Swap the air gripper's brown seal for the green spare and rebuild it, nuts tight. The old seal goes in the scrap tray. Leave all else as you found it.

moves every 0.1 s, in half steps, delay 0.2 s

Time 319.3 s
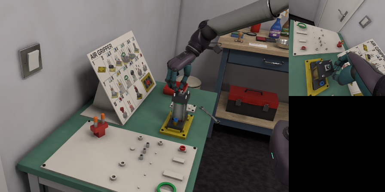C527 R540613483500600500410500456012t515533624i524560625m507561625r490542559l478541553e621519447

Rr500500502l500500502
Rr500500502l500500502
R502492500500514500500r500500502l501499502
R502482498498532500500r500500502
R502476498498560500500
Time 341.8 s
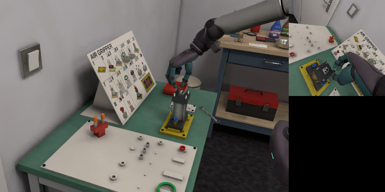C527 R540609482501600500400501500015t515532624i524561625m506562626r490540566l479539559e629516438

R500494498500578502500e515496462
R498496498502574502500
R498496498502572502500
R498498500502570502500
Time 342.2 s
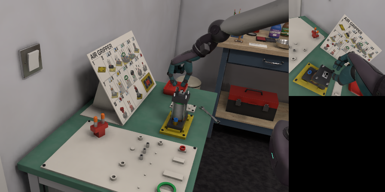C527 R541608482501600499410501543015t515532624i524561625m506562626r490540566l479539559e633515432

R498498502502572502500
R500498502502582502500
R500496502502592500500
R499496504502606500500
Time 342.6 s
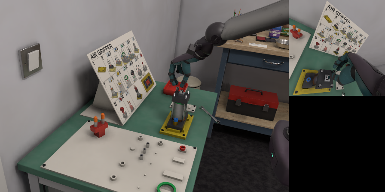C527 R540609482500600499434501575015t515532624i524561625m506562626r490540566l479539559e631515429

R499496504502622500500
R500498502502636500500
R500498500502644500500
R502504500502650500500
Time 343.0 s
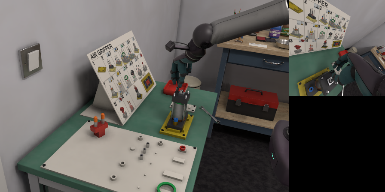C527 R540608482500600499490501599015t515532624i524561625m506562626r490540566l479539559e619518424

R502512498500652498500
R502520498498642498500
R501528496496624498500
R502526498496592499500
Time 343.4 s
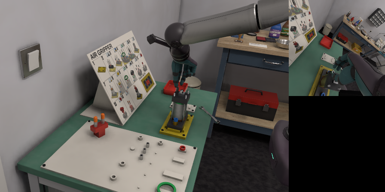C527 R540609483499600501565500576015t515532624i524561625m506562626r490540566l479539559e597528419

R502518498496556499500
R502510500498528500500t500504500i499496500m500494499
hold
Rt500504500m500495500
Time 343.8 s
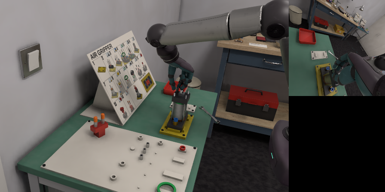C527 R539612482500600500590500544013t515533624i524561625m506561625r490540566l479539559e587535421

Rt500504500i500498500m500496500
Rt500504500i500501500m500496500
Rt500504500m500495500
Rt500502499i500499499m500500499
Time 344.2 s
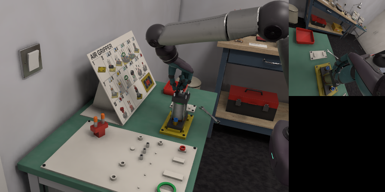C527 R539613482500600500590500543004t515537624i524558625m506554625r490540566l479539559e586535421

Rt500505498i499496499m500498498r500500499l500500499
Rt501509497i499495499m500497498r500500497l500500497
Rt501508497l501500497
R504498502500474500500t500506498r500500497
R504498502500430500500r500500497l501501498
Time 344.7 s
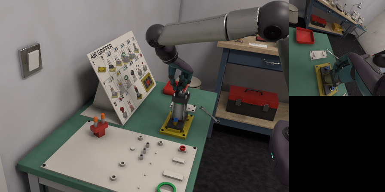C527 R539613482500600500590500543002t516539624i523558625m506553625r490540563l479539557e586535421

R506498501500388500500m500498499l500500498
R504496501500362500500r500500497l500500498
R504498501500354500500t500508498r500500497l500500498
R504498501502352500500t501509497m500498499l500501498
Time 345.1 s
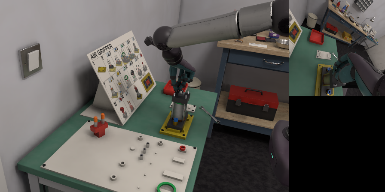C527 R540613482500600499560501580002t515538624i523557625m506552625r490540560l479539555e597528419

R502498500502362502500t501511496i500497499r500501498l500501498
R502498498502374502500m500498499r500501498l500501498
R502498500502392502500
R502498500502410502500i499496499r500501499l500501499
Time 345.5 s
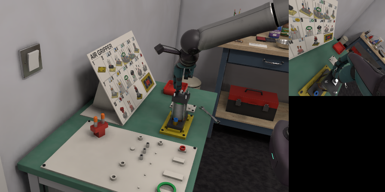C527 R540613482500600499487501599001t515539624i524556625m506552625r490541558l478541552e617518423

R502498500502422502500
R502496502502432502500t500507498i499497499r499501499
R500498500500438502500i499496499r499501499
R500498500500442502500
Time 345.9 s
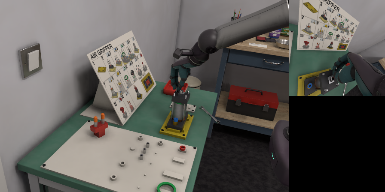C527 R540613482500600500444500583001t516539624i524557625m506553625r490542557l478541551e627516428

R500498500500442500500t500508498m500497499r500501499
R500498500502442500500t500510497i499495498
R500498500502442500500
R500498500500442502500
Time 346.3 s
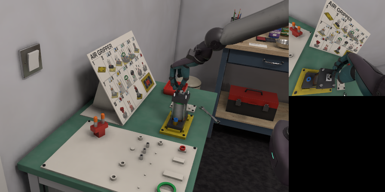C527 R540613482500600499420501561001t515539624i523556625m506552625r490543556l478542551e630515431

R500498500500442502500
R500498500500442502500
R498498500500442502500
R498498500500442502500
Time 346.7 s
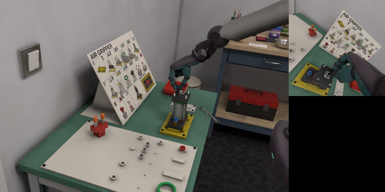C527 R541613483501600500406501533000t515539624i523556625m506553625r490543556l478542551e631516435

R498498500500438502500
R500498500500434502500
R500498500500426502500
R500498500500414502500
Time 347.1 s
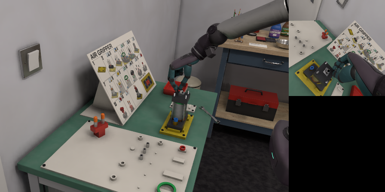C527 R540613483500600500400500501000t515539624i523556625m506552625r490543556l478542551e628516440

R500498500500422502500t500506498i500498499m500499499
R500498498500446502500t500501500i500501500m499500500
Rt500498500i500502500m500502500
Rt500496500i500504500m500505500
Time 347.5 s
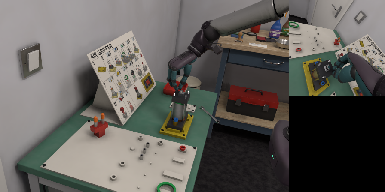C527 R540613483499600500408499461002t515538624i524556625m506552625r490543556l478542551e622518446

Rt500496499i500505500m501506500
Ri500502500
Rm500502500
Rm500503500r500498504l500499501
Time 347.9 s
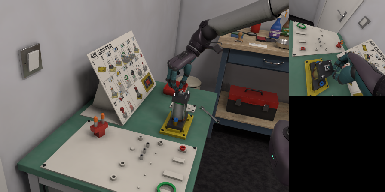C527 R540612483499600500410499457011t515533624i524561625m506558625r490543556l478542551e622519447

Ri500501500r500499504l501498505
Rr500498507l500499504
Ri500501501r500499505l500499503
Rr500500504l500500502
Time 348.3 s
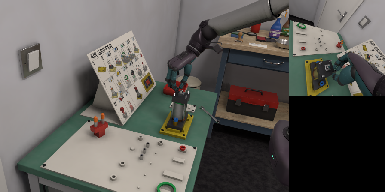C527 R540613483499600500410499457013t515533624i524561625m506561625r490541560l478540555e622519447

Rr500500502
Rr500500502l501500502
Rr500500502
R502494500500510500500r500500502l500500502
R502484500500526498500
R502478498500552498500
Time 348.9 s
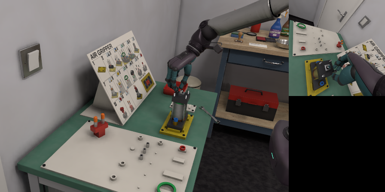C527 R540613483499600500410499457014t515532624i524561626m506561625r490541565l479540558e622519447

R502474498502580498500
R502476498502596500500
R502482498502596502500l501499501
R500490498502588502500e532492452
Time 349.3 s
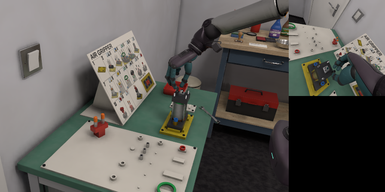C527 R540610483501600500401501486014t515532624i524561626m506561625r490541566l478540559e628516440

R500494498502580502500e519496458
R500496498500576502500
R500496500502572502500
R500498500502570502500
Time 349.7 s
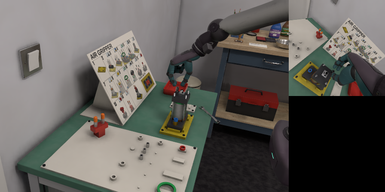C527 R540608482502600500406501534014t515532624i524561626m506561625r490540566l479539560e632515433

R498498500502570502500
R498498500502578502500
R500496502502588502500
R499496504502598500500e446510465
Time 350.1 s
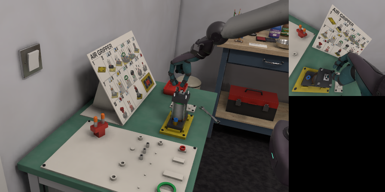C527 R540608482501600499426501567014t515532624i524561626m506561625r490540566l479539560e632515430

R499496504502614500500
R500496502502628500500
R500498500504640501500
R500500500504648501500
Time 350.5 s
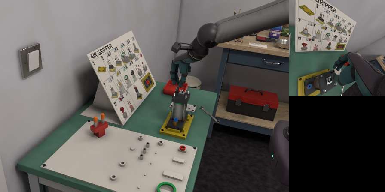C527 R540608482501600499471501596014t515532624i524561626m506561625r490540566l479539560e621517424

R500508498502652498500
R500516498500650498500
R500524498498634500500
R502528498498610500500
